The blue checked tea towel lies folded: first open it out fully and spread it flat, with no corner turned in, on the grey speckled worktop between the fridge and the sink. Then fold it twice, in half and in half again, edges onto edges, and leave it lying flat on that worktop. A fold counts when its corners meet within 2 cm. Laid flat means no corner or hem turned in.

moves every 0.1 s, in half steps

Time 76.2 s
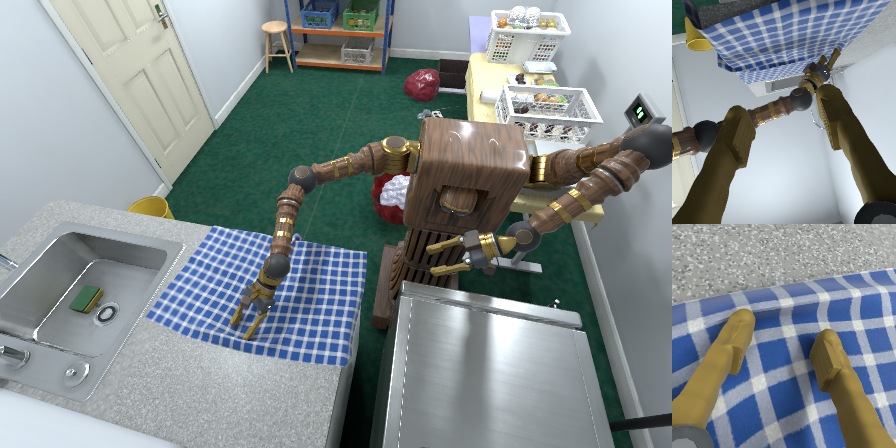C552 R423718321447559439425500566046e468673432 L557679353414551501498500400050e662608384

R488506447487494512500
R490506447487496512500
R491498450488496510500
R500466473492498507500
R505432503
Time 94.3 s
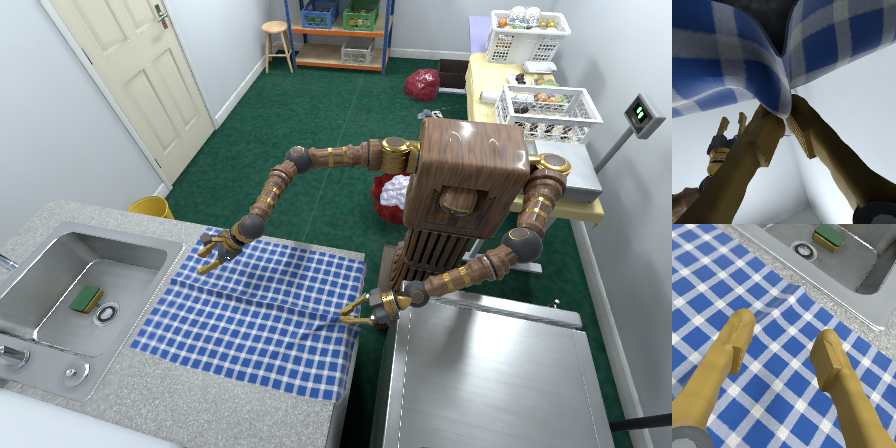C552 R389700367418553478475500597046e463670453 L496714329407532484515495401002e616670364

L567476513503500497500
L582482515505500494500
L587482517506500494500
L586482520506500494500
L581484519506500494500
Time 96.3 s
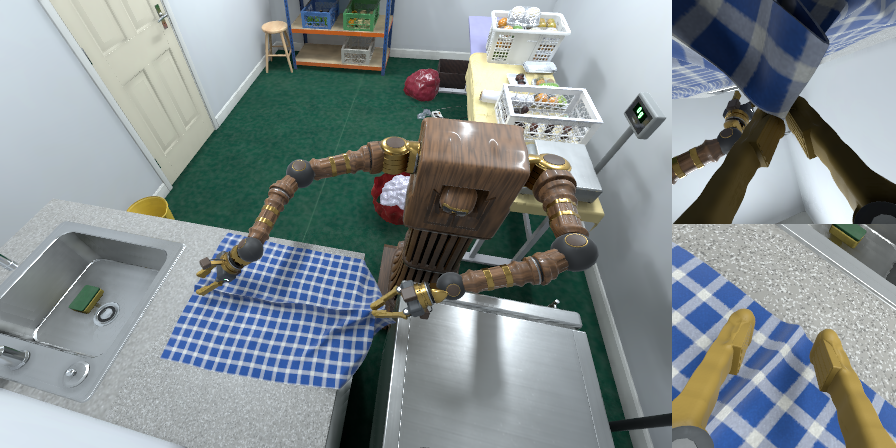C552 R387712356418553479474499597046e466672439 L518706330408537485515499401002e641663354

R502540499
R504532505498500501488
R504520505
R505510503498502499478
R504504505
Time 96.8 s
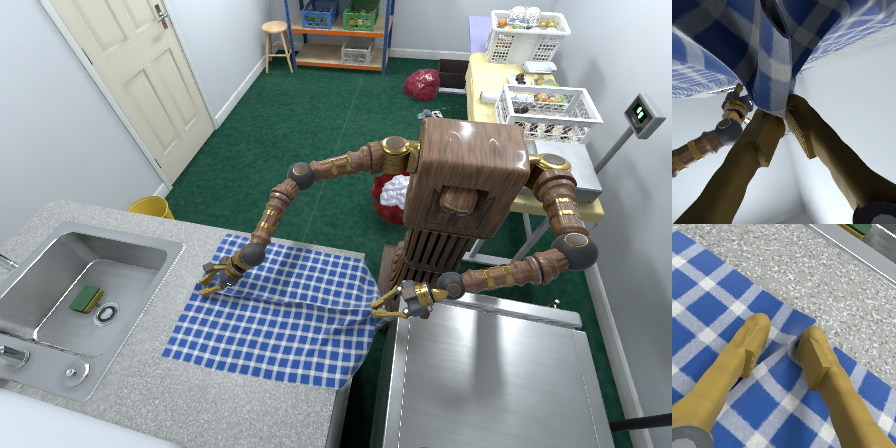C552 R387718356418553478475500597022e466674438 L518706330408537485515499401002e640663354

R504504505498502499490
R504504505498502499490
R504502505498502499493
R503502503497502497494
hold
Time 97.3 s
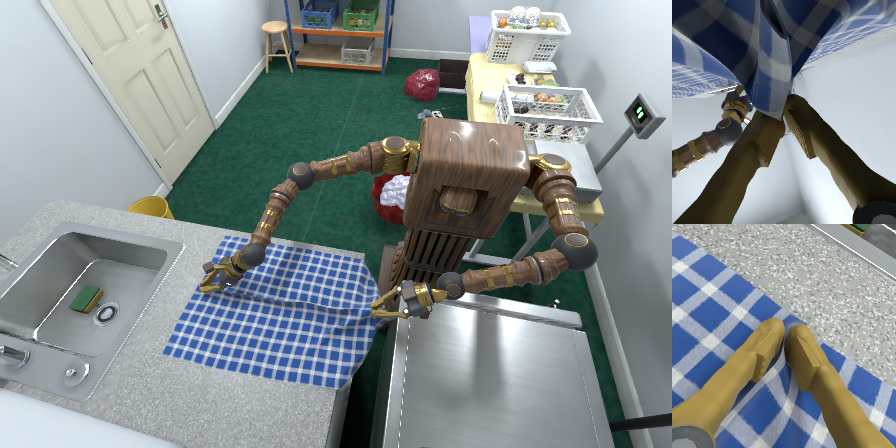C552 R387718356418553479476502597003e466674438 L518706330408537485515499401002e640663354

R503500503498502499495
R504500505498502499500
hold
hold
hold
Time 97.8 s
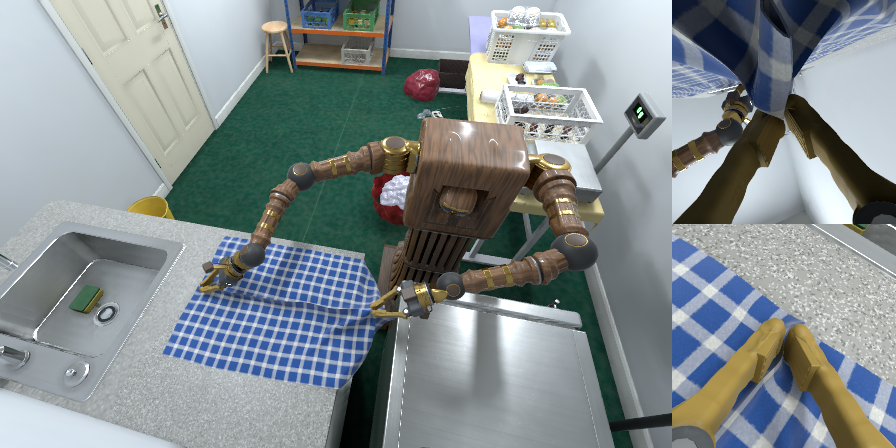C552 R387718356418553479477504597002e466674438 L518706330408537485515499401002e640663354

hold
hold
hold
L502506514
L503506516
L503508518502502499500e481496506
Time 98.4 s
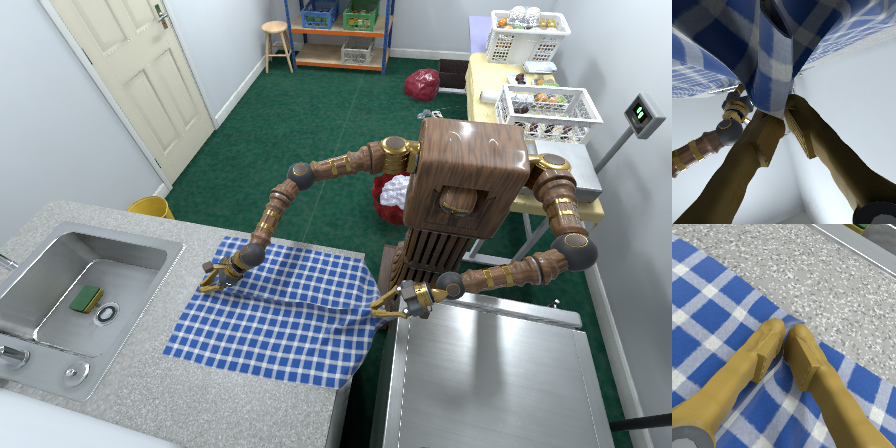C552 R387718356418553479477504597002e466674438 L518706330408537485515499401002e641663354

L503506518e485500505
L503504518e488510502
L505504522e496522499
L505502522e501542498
R497470509499498504500 L503488518e496532499
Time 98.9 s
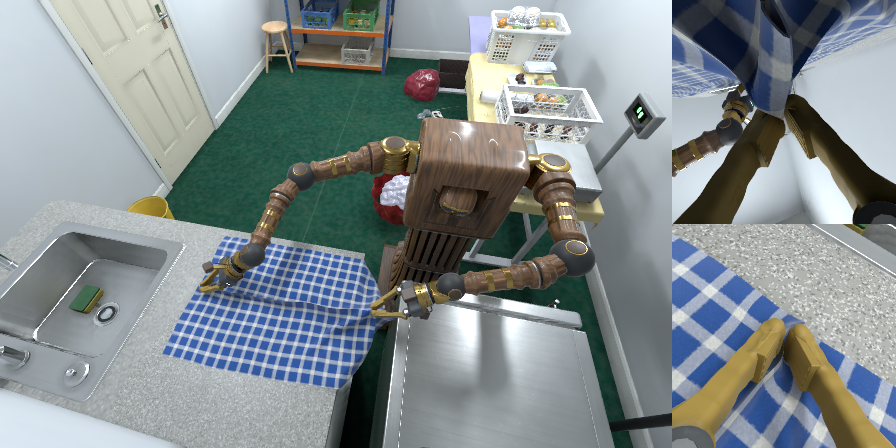C552 R387718356418553479477504597002e466674438 L518706330408538486515500401002e642670353

R488426514501494510500 L498464513e487492504
R479386519501492516500 L492444509e477468507
R474368525501490518500 L492432507500500500500
R473372521500492519500 L487422504501496502500
R472382517497494518500 L480412504499494504500
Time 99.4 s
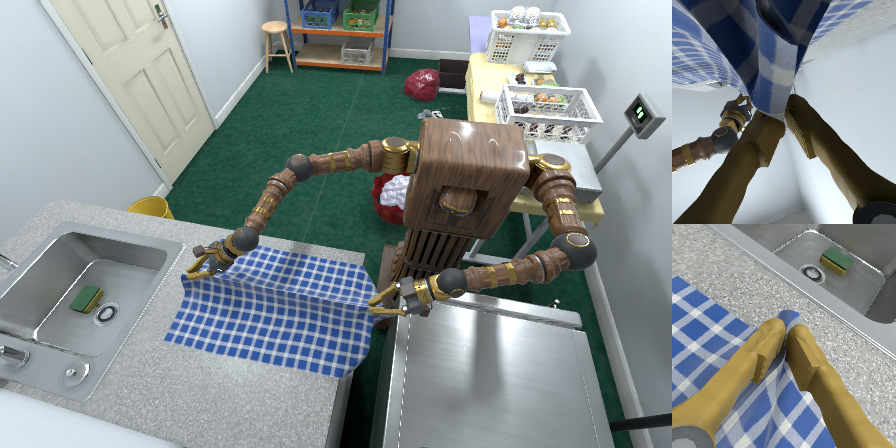C552 R382698358415545474472501596002e465669444 L515695329408538487514500401002e640662355

R471388513496496516500 L473400502498494507500
R469392514496496516500 L469394501497492509500
R470392511495496516500 L468392499497492509500
R470394511495498516500e516478449 L470392499497492509500
R472394511494498514500e518478444 L470392499499492509500
